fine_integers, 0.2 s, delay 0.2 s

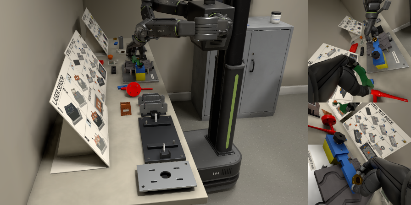R 434 -92 82, 0 0 -100, 94 34 0, 27, tips 13 20 104, 18 58 105, 3 59 105, -10 53 102, -23 54 92. L 485 152 166, -1 0 -100, -42 91 0, 56, tips 14 -7 105, 17 -76 106, 3 -76 104, -11 -73 102, -23 -75 92. Base. Camera 705 1520 644, -19 -86 -47, -98 22 0
43437,-9233,8189,-18074,-25694,52,2660,1259,1952,10397,1756,5820,10543,296,5925,10510,-1007,5293,10204,-2331,5429,9183,48513,15194,16605,6668,-30633,-1,5644,1410,-691,10487,1729,-7588,10578,280,-7604,10430,-1053,-7317,10246,-2335,-7498,9175,0,0,0

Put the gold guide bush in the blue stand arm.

43419,-9213,7813,-18082,-25698,43,1187,1323,3643,9993,1690,4716,10247,350,5331,10320,-1010,5355,10206,-2325,5424,9184,48500,15193,16622,6669,-30637,4,4146,1410,-3392,10087,1687,-6017,10509,278,-6649,10302,-1058,-7354,10247,-2330,-7498,9204,-1,-25,-1
